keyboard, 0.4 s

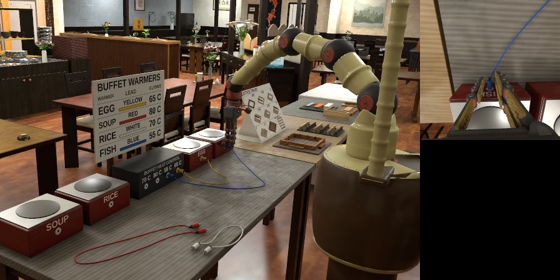R 127 600 2029, -1 100 0, -49 0 -87, 28. Base. Camera 674, 1 28 96, 100 -4 0

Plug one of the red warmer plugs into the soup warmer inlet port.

> d19 r28 s37 e8
